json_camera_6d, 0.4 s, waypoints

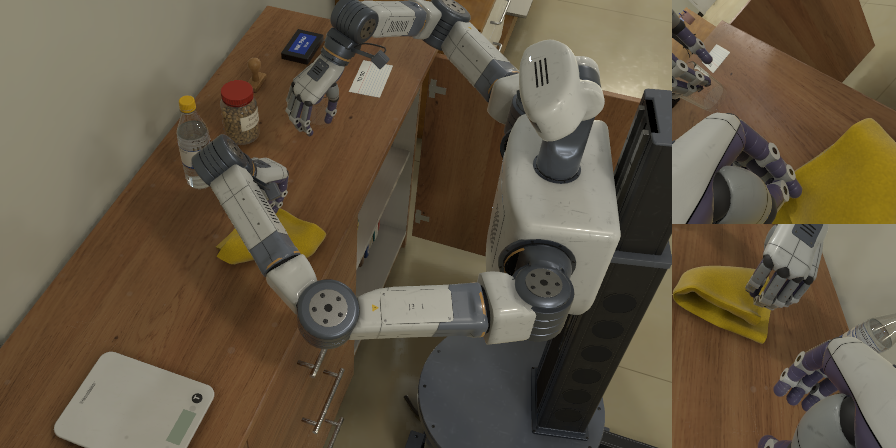R -37 -206 1597, 0 66 75, -78 47 -41, 36, tips 15 21 124, 21 72 126, 4 72 125, -12 73 122, -27 75 109. L -123 -32 1518, 0 66 75, -60 60 -53, 0, tips 13 -55 118, 21 -45 122, 3 -56 125, -13 -58 122, -28 -59 110. Base. Camera 1987, 0 -66 -75
{"right": {"position": [-0.037, -0.206, 1.597], "rotation": [0.622, 0.588, -0.518, -0.783, 0.467, -0.410], "gripper": 0.036, "thumb": [0.015, 0.021, 0.124], "index": [0.021, 0.072, 0.126], "middle": [0.004, 0.072, 0.125], "ring": [-0.012, 0.073, 0.122], "little": [-0.027, 0.075, 0.109]}, "left": {"position": [-0.123, -0.032, 1.518], "rotation": [0.801, 0.450, -0.395, -0.599, 0.598, -0.533], "gripper": 0.000, "thumb": [0.013, -0.055, 0.118], "index": [0.021, -0.045, 0.122], "middle": [0.003, -0.056, 0.125], "ring": [-0.013, -0.058, 0.122], "little": [-0.028, -0.059, 0.110]}, "base": [0.000, 0.000, 0.000]}

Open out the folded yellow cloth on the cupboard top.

{"right": {"position": [-0.037, -0.206, 1.597], "rotation": [0.622, 0.588, -0.518, -0.783, 0.467, -0.410], "gripper": 0.037, "thumb": [0.015, 0.021, 0.125], "index": [0.021, 0.073, 0.125], "middle": [0.004, 0.073, 0.125], "ring": [-0.012, 0.073, 0.122], "little": [-0.027, 0.075, 0.109]}, "left": {"position": [-0.116, -0.022, 1.555], "rotation": [0.801, 0.447, -0.398, -0.597, 0.538, -0.596], "gripper": 0.029, "thumb": [0.015, -0.024, 0.124], "index": [0.022, -0.068, 0.125], "middle": [0.004, -0.069, 0.125], "ring": [-0.013, -0.070, 0.122], "little": [-0.027, -0.071, 0.109]}, "base": [0.000, 0.000, 0.000]}
